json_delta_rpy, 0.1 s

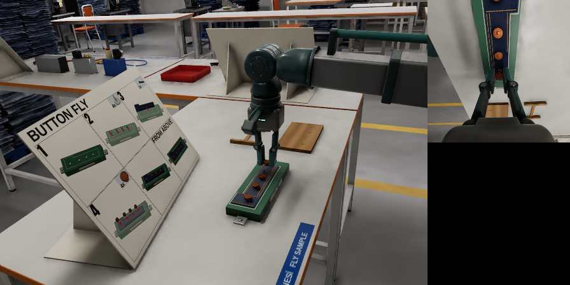R 704 193 60, 0 0 -100, 95 31 0, 15. Base. Camera 262 778 468, 65 -62 -44, -71 -70 -8

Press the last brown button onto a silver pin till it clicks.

{"arm": {"grip": 0.00}}
